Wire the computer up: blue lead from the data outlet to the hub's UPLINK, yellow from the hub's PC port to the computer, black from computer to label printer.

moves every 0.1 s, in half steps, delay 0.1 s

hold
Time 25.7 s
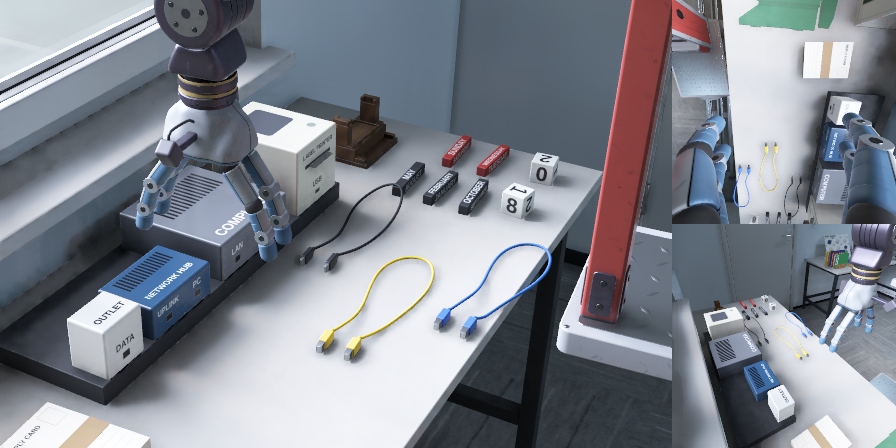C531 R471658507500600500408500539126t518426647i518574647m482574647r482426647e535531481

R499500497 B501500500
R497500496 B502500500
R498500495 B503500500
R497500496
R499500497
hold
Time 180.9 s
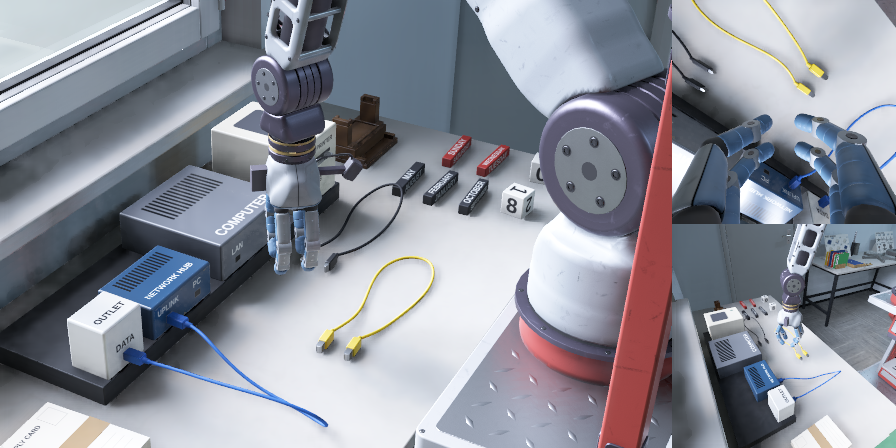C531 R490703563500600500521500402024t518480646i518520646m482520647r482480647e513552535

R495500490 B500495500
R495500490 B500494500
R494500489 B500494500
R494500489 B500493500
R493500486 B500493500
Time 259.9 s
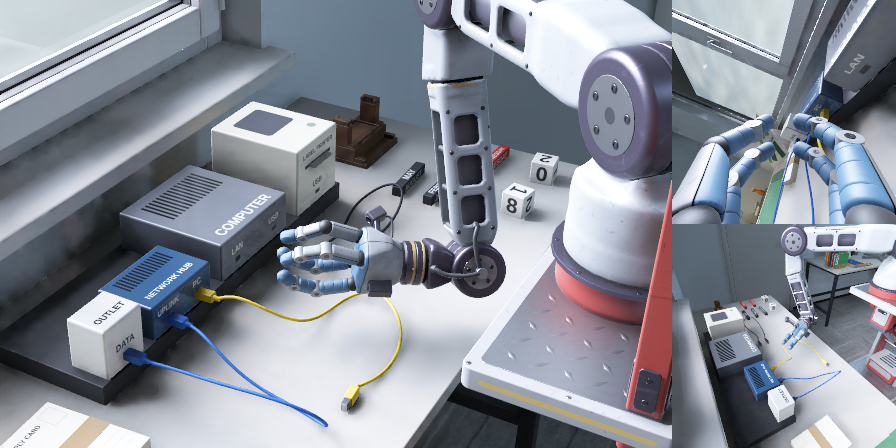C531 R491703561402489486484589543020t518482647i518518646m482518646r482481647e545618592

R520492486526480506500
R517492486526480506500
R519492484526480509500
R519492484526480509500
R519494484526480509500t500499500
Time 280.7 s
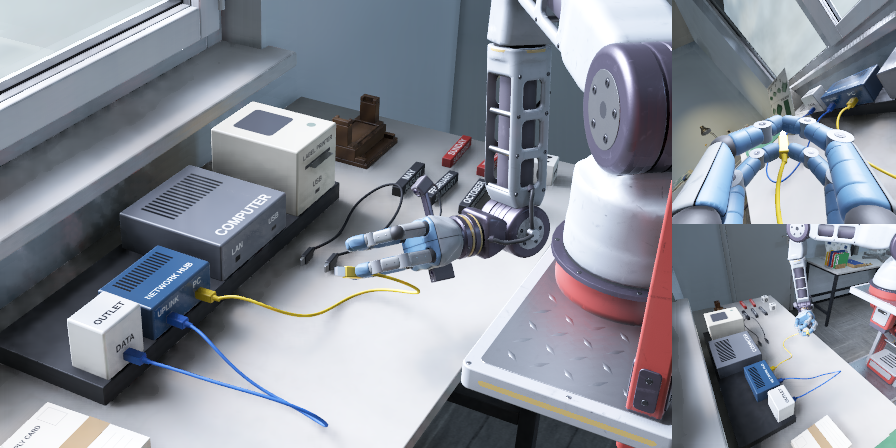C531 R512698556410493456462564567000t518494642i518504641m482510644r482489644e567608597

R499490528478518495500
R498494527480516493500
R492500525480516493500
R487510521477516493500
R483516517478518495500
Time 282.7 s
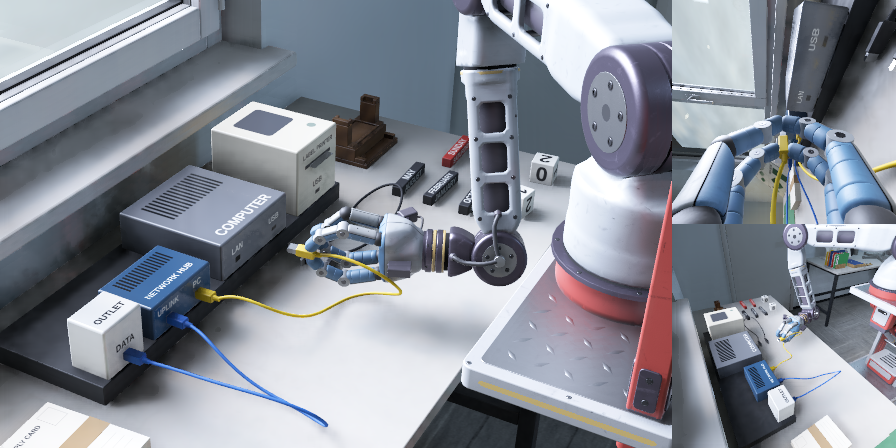C531 R497709579401505515506599509000t518494642i518504641m482510644r482489644e552615594

R471536515481514494500
R474534512485512495500
R481524507490508497500
R490512502
R497506500498502499500
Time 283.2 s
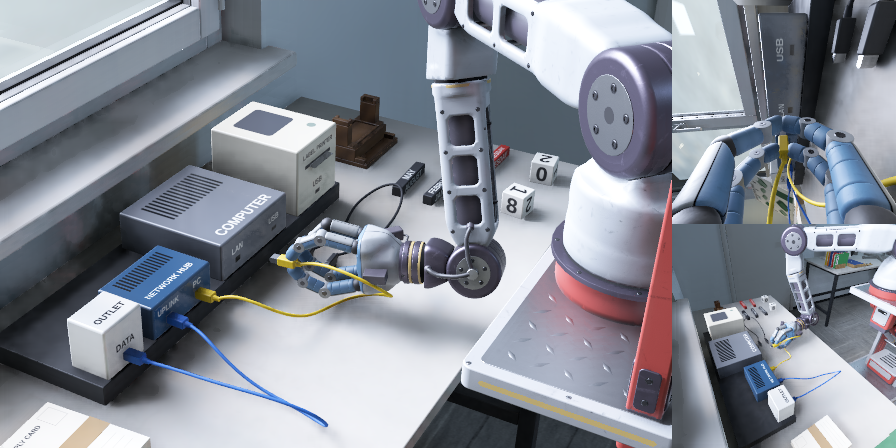C531 R492716582403511523510599495000t518494642i518504641m482510644r482489644e544619591

hold
R500500500
hold
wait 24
R496502502
R490504505500502500500
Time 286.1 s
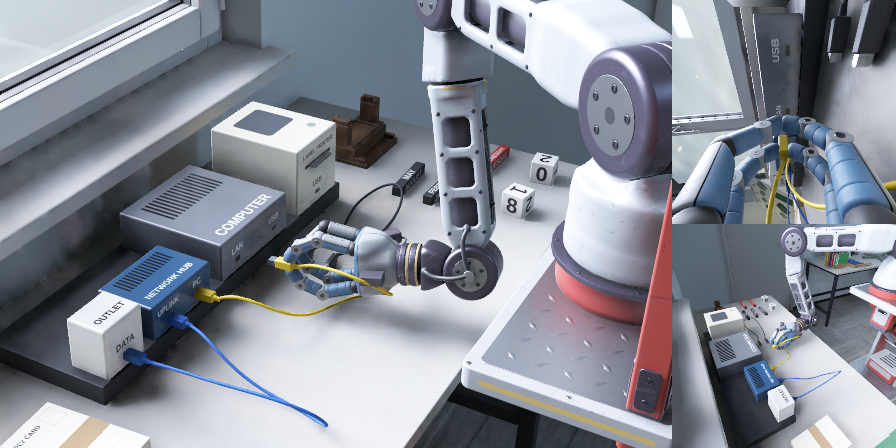C531 R492717582403511524510599495000t518494642i518504641m482510644r482489644e543619591

R484506507500504500500
R481508507500504500500
R479510509500504500500
R478510510500504500500
R477508512500504500500
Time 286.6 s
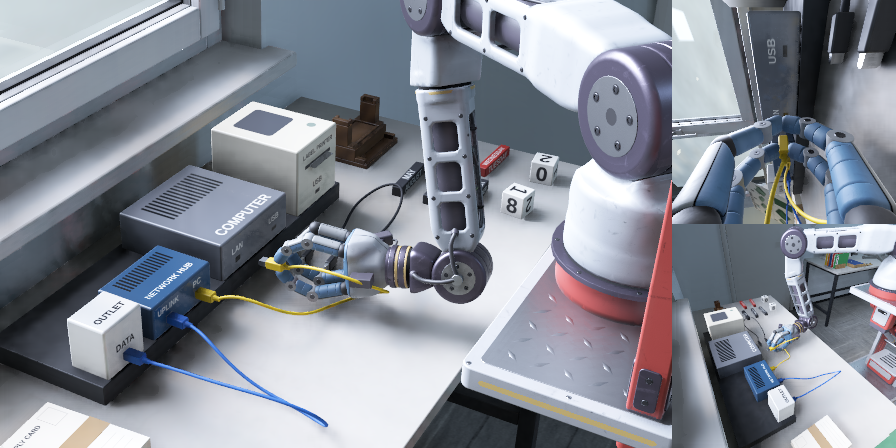C531 R487719584404511526510599495000t518494642i518504641m482510644r482489644e538620588

R477508512
R480508512
R480506512
R482504509
R488502508
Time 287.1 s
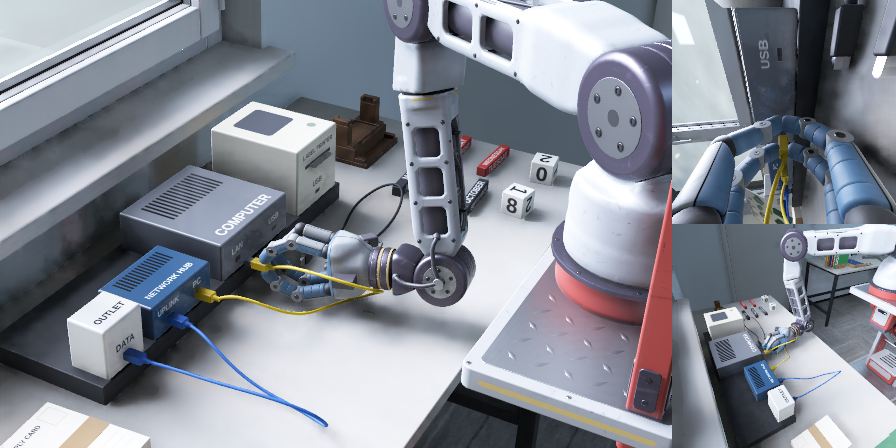C531 R482721587404511527510599495000t518494642i518504641m482510644r482489644e533621586

hold
R499500502
hold
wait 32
R499500502
hold
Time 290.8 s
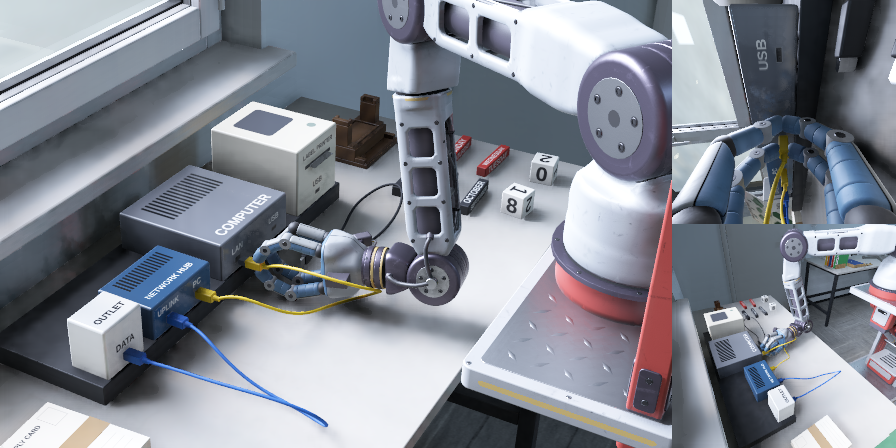C531 R481721588405511528510599495000t518494642i518504641m482510644r482489644e533621586

R497500503
hold
R496500502
hold
R496498502
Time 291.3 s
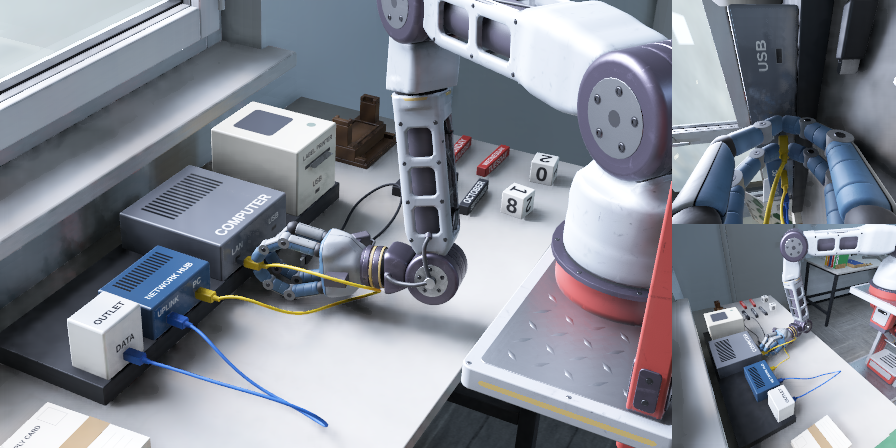C531 R480721588405511528510599495000t518494642i518504641m482510644r482489644e532621586

hold
R496500502
R497502503
R496500502
hold
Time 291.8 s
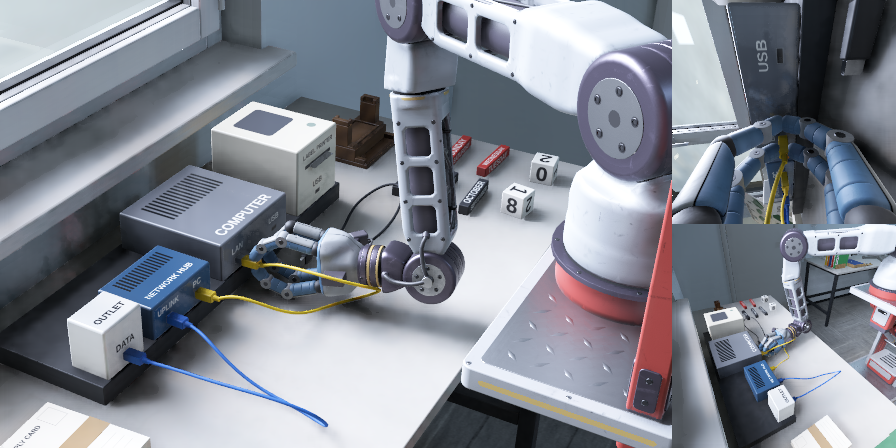C531 R479721589405511528510599495000t518494642i518504641m482510644r482489644e532621586

R496500502
R497500503
R495500503
hold
hold
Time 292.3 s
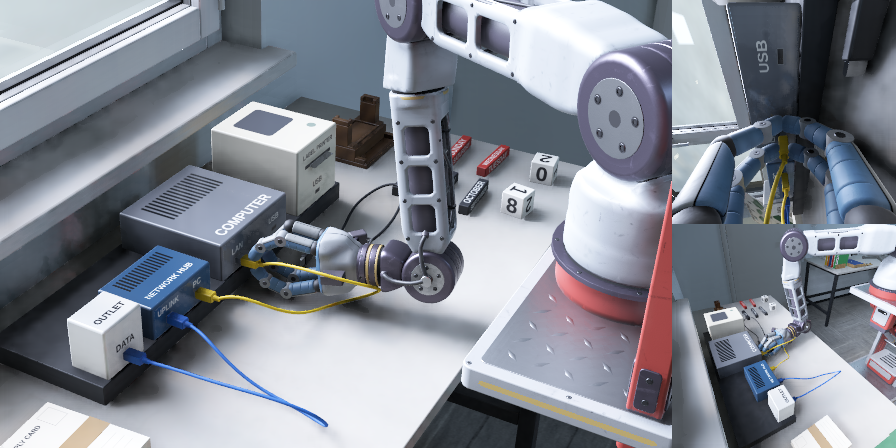C531 R479721589404511527510599495000t518494642i518504641m482510644r482489644e532620586

R496500502
R495500503
hold
R493500505
R493500502
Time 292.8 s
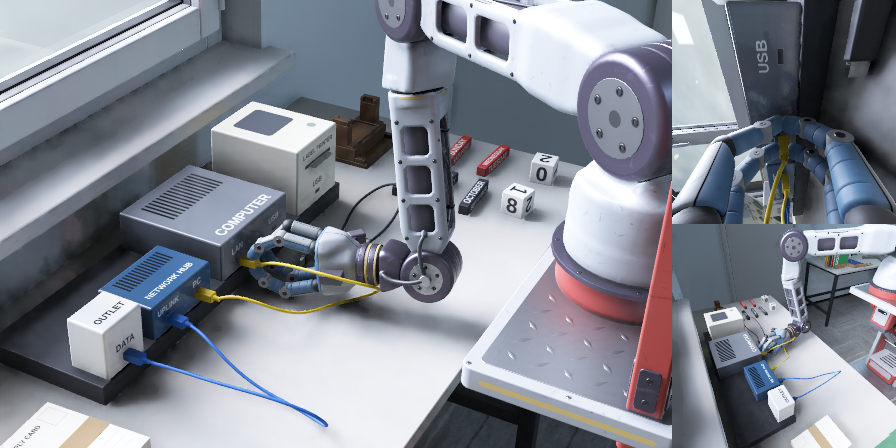C531 R479721589404511527510599495000t518494642i518504641m482510644r482489644e531620585

R493500502
Rr500541469
R493500505
R490500505
hold
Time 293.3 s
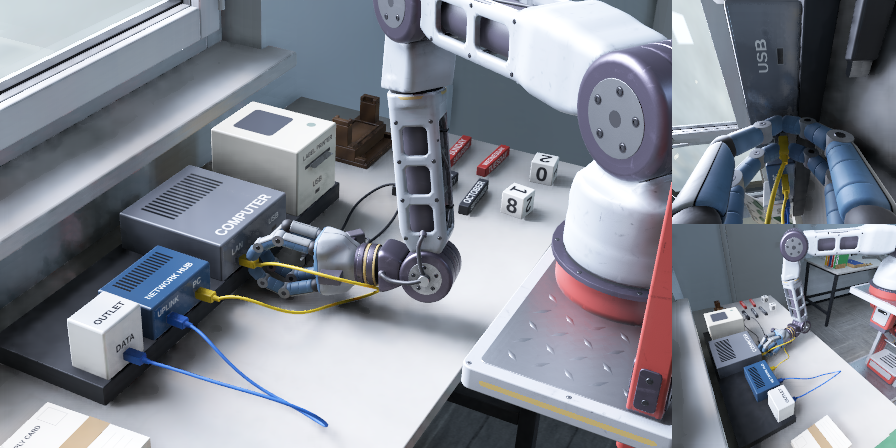C531 R478721589404511527510599495000t518494642i518504641m482510644r482489644e531620585

R490498505r500541470
hold
R489500507
hold
R489500507
R489498507
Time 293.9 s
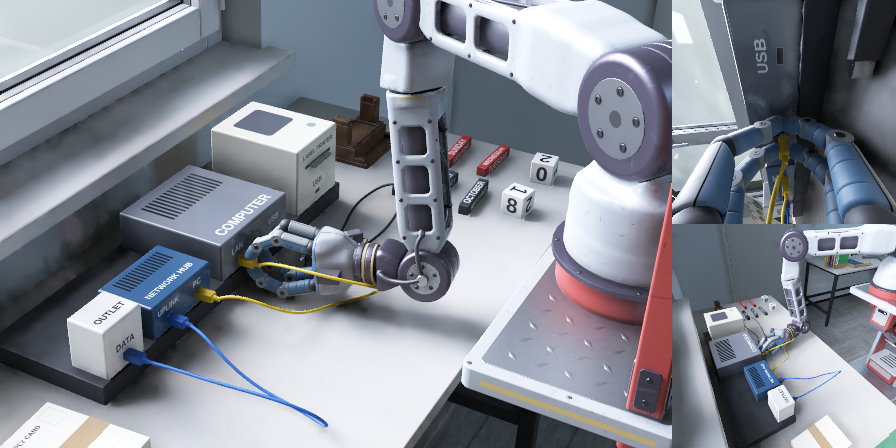C531 R478721590404511527510599495000t518494642i518504641m482510643r482489644e531620585

R488498508
R500500500500500500500
R501500498500502500500
hold
hold
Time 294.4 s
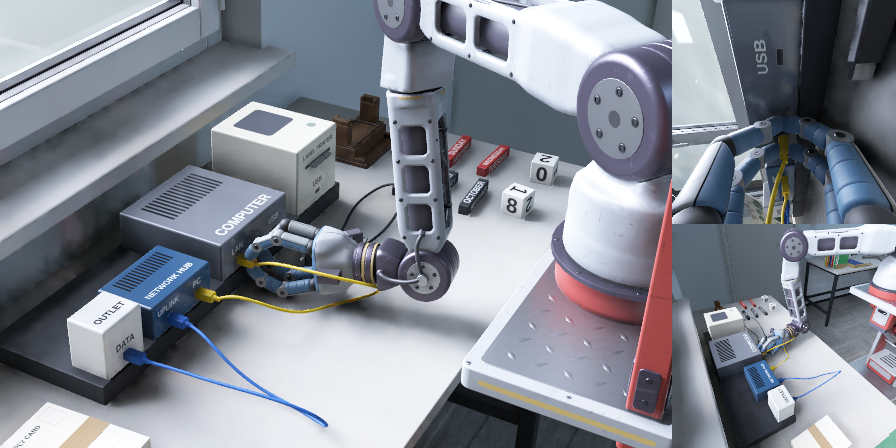C531 R477721590404511527510599495000t518494642i518504641m482511644r482489644e531620585

R500500500500500500500
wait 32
R499498502
hold
hold
R497500503
hold
R495500503
hold
hold
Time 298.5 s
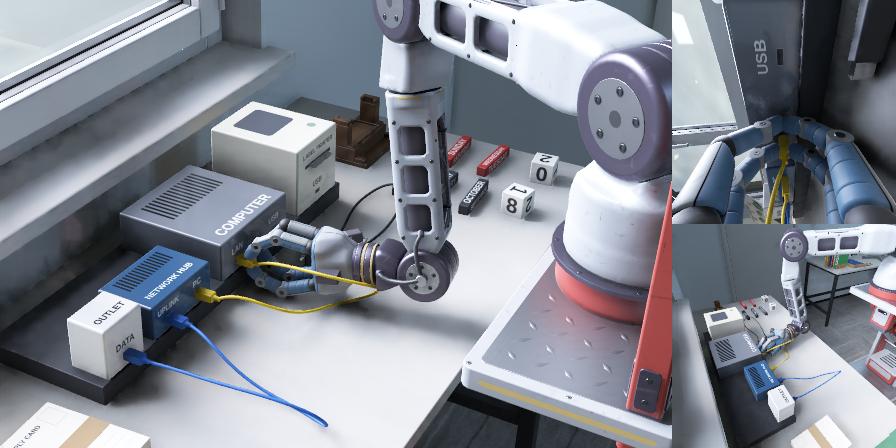C531 R477721590404511527510599495000t518494642i518504641m482510644r482489644e531620585

R495500503500502500500
R492498503
hold
R490500505
hold
R490498505
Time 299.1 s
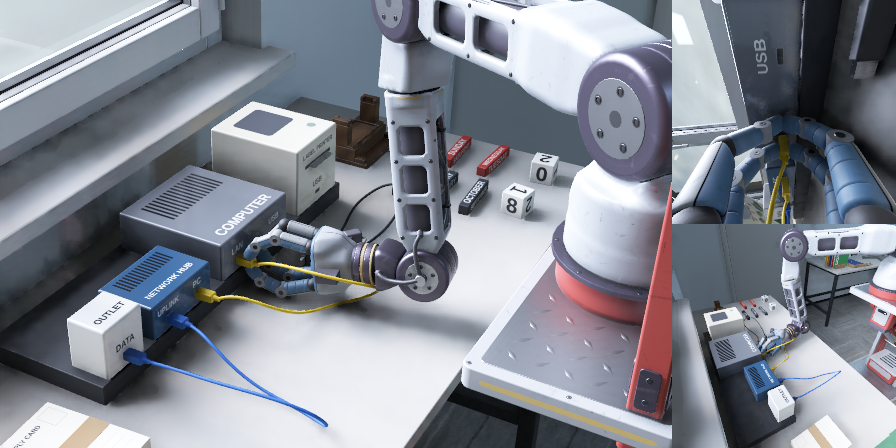C531 R477721590404511527510599495000t518494642i518504641m482511644r482489644e530620585

R490498505
hold
hold
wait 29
R493500505
R495498503
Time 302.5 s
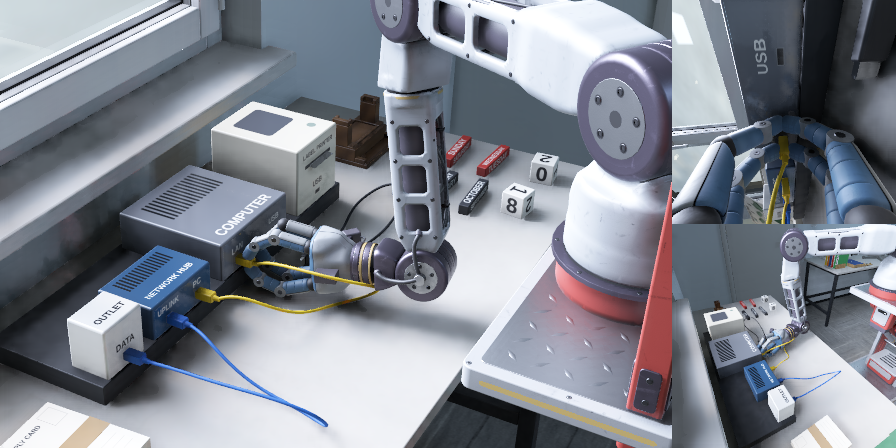C531 R477721590404511527510599495000t518494642i518504641m482511644r482489644e530620585

R499498502
hold
R500498500
R501500498
R501500498
R504500498
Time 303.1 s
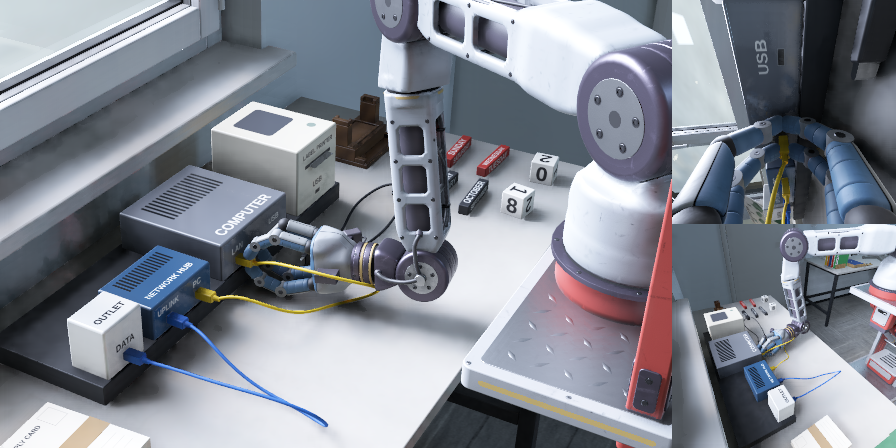C531 R477721590405511528510599495000t518494642i518504641m482511644r482489644e530620585

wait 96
R501500498t500521486i500471479m500462473r500539472
R500500500t500518489i500475483m500465477r500535477
R500498500t500512493i500483490m500473485r500527485
Rt500499501i500499501m500491497r500509497
Rt500490504i500512505m500505502r500495502
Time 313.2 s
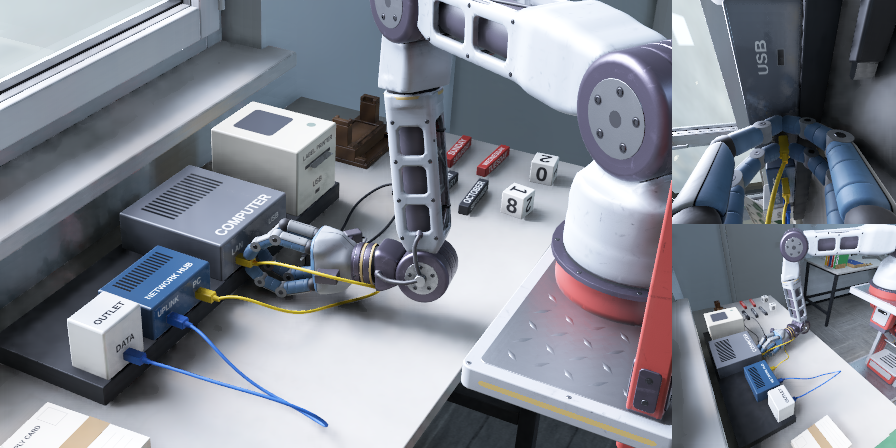C531 R477721590405511528510599495000t518493643i518504641m482511644r482489644e530620585

Rt500489504i500513505m500507502r500493502
Ri500512504m500507502r500493502
R502500501
R513500509m500501501r500498501
R524496518m500499500
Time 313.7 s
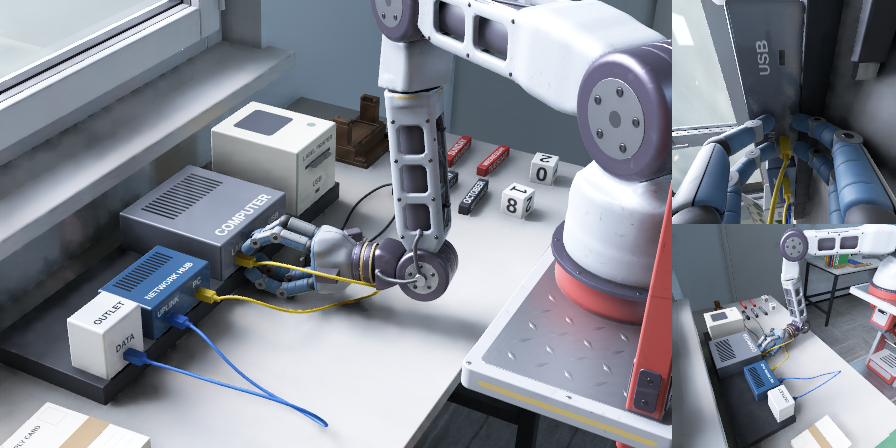C531 R477720590405511528510599495018t518483646i518517647m482519647r482482647e530620585

R530486517r500501500
R532474509i500501500r500501500
R535454499502498501500
R535438496
R522452495503498500500
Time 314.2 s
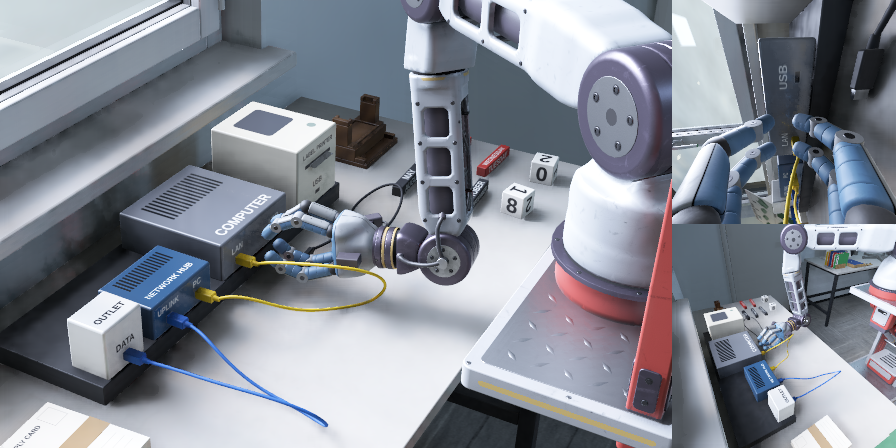C531 R485714593404511528510599495020t518482647i518518647m482518647r482482647e538615589

hold
hold
hold
hold
hold
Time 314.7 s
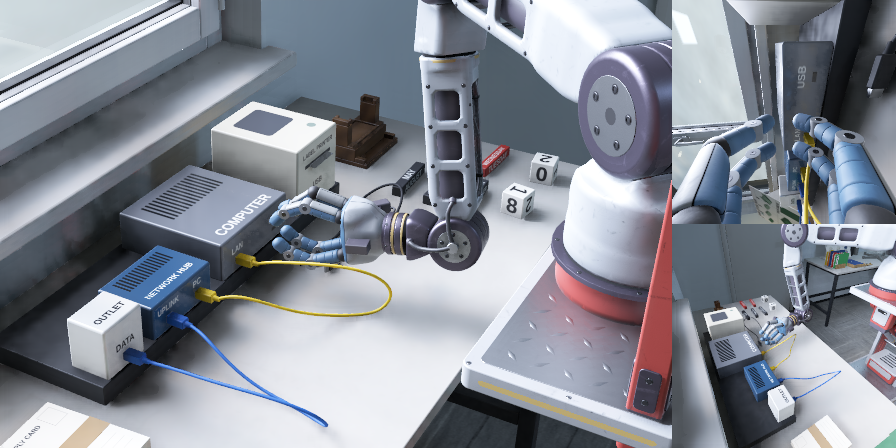C531 R487709592404511527510599496020t518482647i518518647m482518647r482482647e541610590

hold
hold
R504496501511490496500
R510494501524480494500
R515490505529474493500
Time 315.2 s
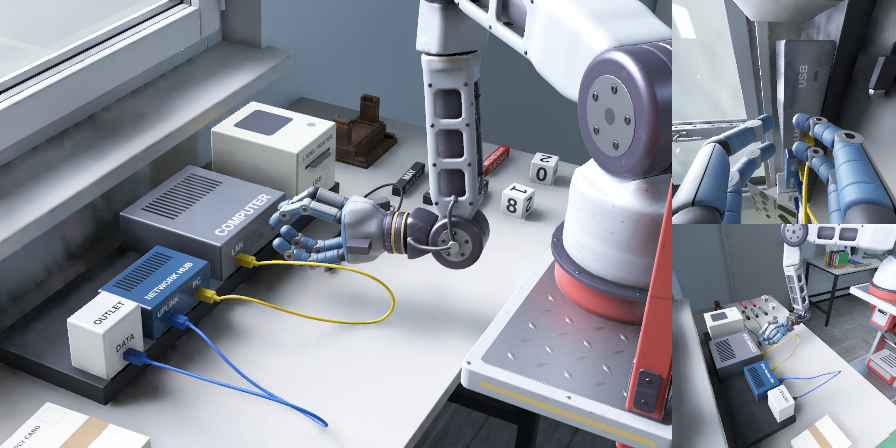C531 R488709592403511522512599504020t518482647i518518647m482518647r482482647e544608591

R515492505529472493500t500499500m500501500r500499500
R513490506531472492500
R513490503531472492500
R513490503531474492500
R513490503531474492500
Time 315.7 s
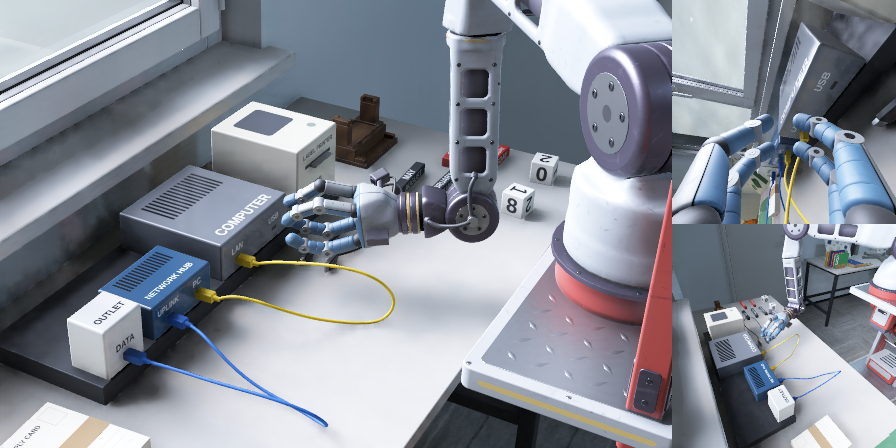C531 R491707592401513504514594530021t518482647i518518647m482519647r482482647e551605593

R512490505531474492500
R510492503529472493500
R512490505529472493500
R512490505531472492500
R513490503531474492500
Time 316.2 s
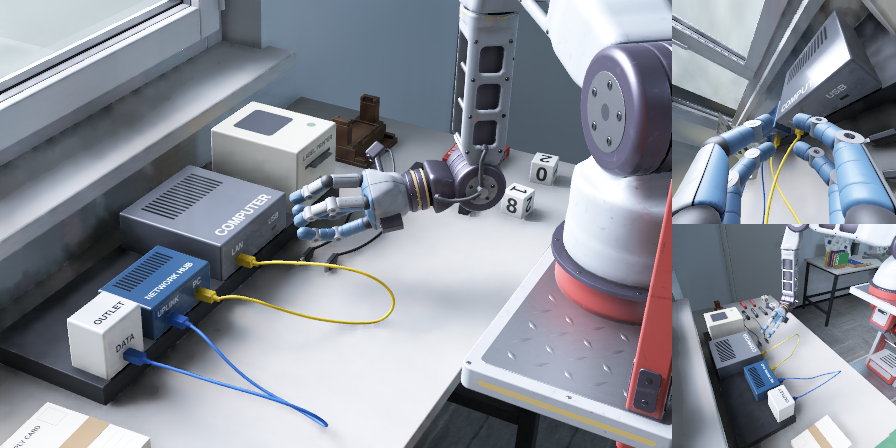C531 R494704593404522484509581559021t518481647i518518647m482519647r482482647e557597594

R512490502531474492500
R512490502531474492500
R512488505531472492500i500501500
R513490503531472492500
R512488502531474492500
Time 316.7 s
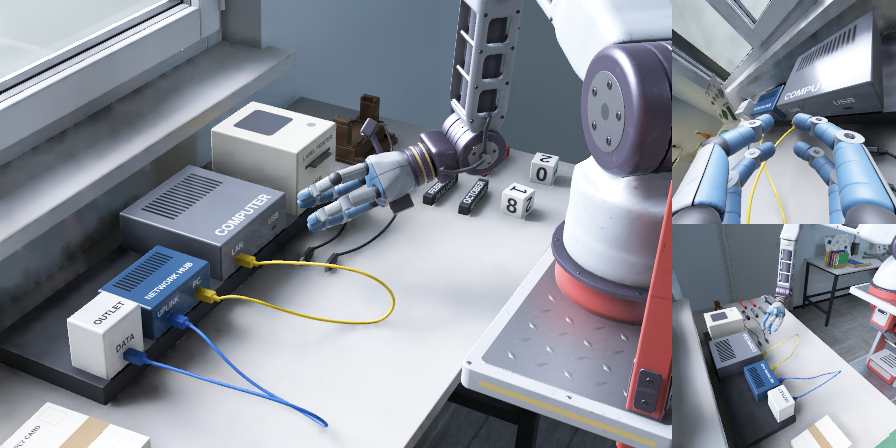C531 R497703593410533471499564577021t518481647i518518647m482519647r482482647e558590593

R510490501529474493500
R510488503529474493500
R510490503529472491500
R512488502531472492500
R510490501531474492500
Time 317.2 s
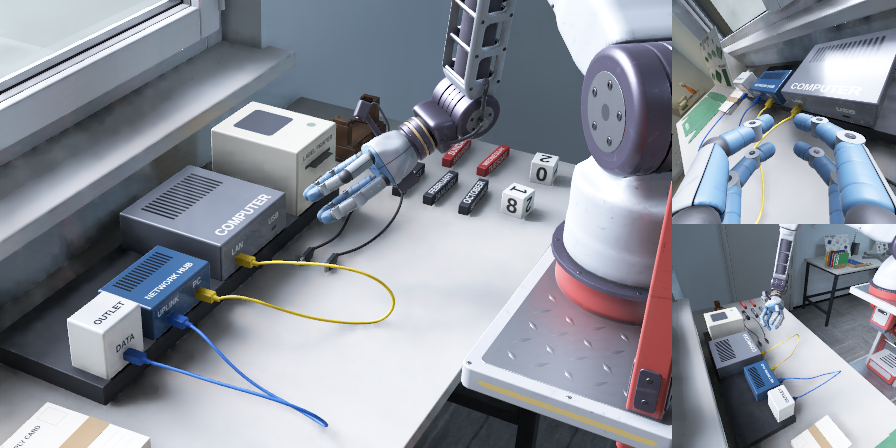C531 R501700593421548461481540590022t518482647i518519647m482519647r482482647e557580589

R512490502531474492500t500499500m500501500r500499500
R510490501531474492500
R511490499529472493500
R510490501528472495500
R507492504525470495500
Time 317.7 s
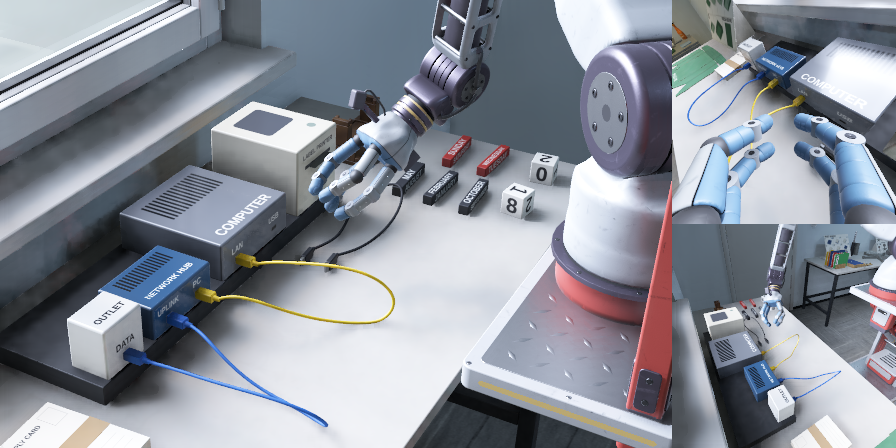C531 R504698593432562459464520591023t518481647i518519647m482519647r482481647e556572586

R503496505521468500500
R500500506517464504500
R499500504515462507500
R498500506515462507500
R498500506513464509500
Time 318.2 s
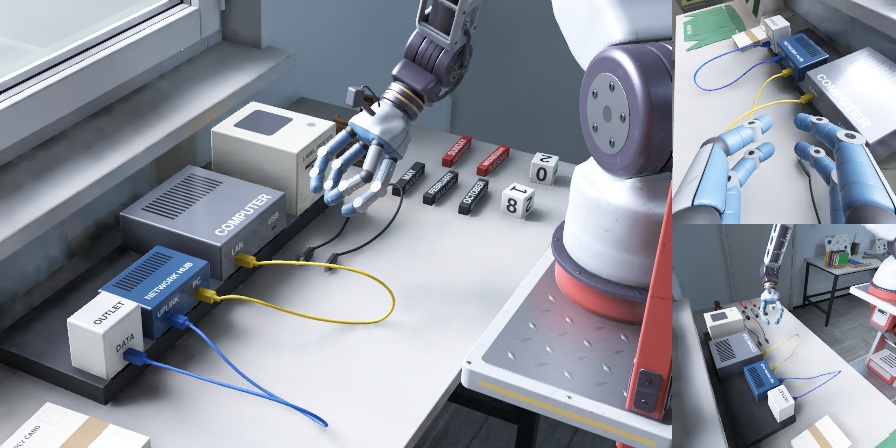C531 R505698595445568451435502576023t518481647i518519647m482520647r482481647e552571584

R499502507513464509500
R500500506515462507500
R499500504515462507500i500501500
R496500505515462507500
R496502505515464507500
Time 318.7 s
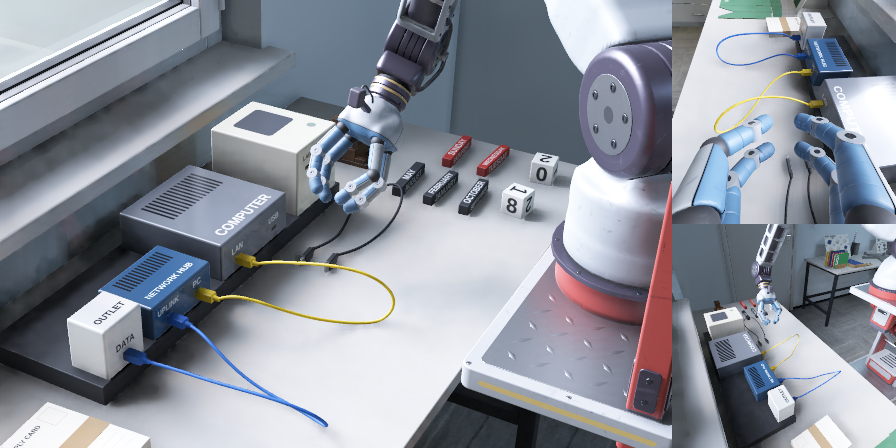C531 R505698596457571444415489551023t518481647i518520647m482520647r482481647e548573584

R498502506516464509500
R499502504513462509500
R496500505513462509500
R496500505515462507500
R499498504516464509500
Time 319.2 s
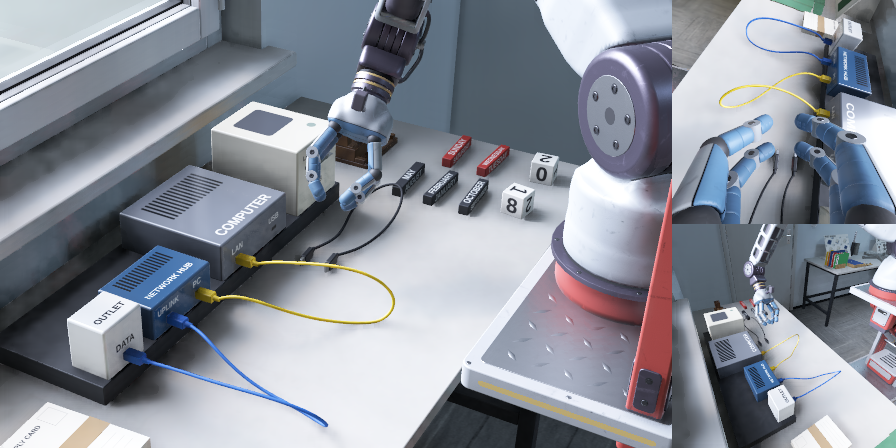C531 R504698597469575441405478523023t518481647i518520647m482520647r482481647e545574583

R499500504515464507500
R499500504515462507500
R499502504515462507500
R500500503515462507500
R499500502515464507500
